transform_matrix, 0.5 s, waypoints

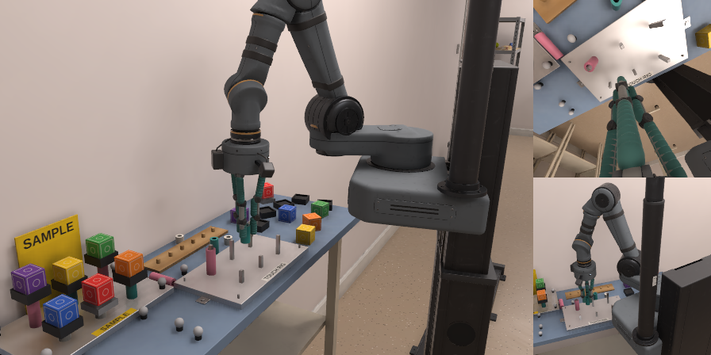R 375 184 119, 1 0 -100, 0 -100 0, 19. Base. Camera 46 1133 543, 27 -92 -29, -96 -28 0
matrix: 1.000 0.003 0.011 0.375 0.003 -1.000 -0.001 0.184 0.011 0.001 -1.000 0.119; gripper: 0.019
base: 0.000 0.000 0.000

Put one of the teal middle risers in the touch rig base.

matrix: 1.000 0.006 0.002 0.330 0.006 -1.000 0.006 0.076 0.002 -0.005 -1.000 0.108; gripper: 0.000
